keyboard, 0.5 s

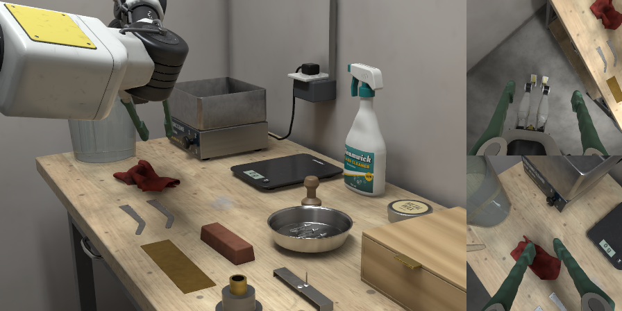R -186 378 1461, 15 89 44, 99 -13 -6, 40. L -543 185 1217, 0 100 0, 95 0 -31, 124. Camera 1392, -1 29 96, 100 3 0

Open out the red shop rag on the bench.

R> a18 f16 w24 k8 e2 j4 x1
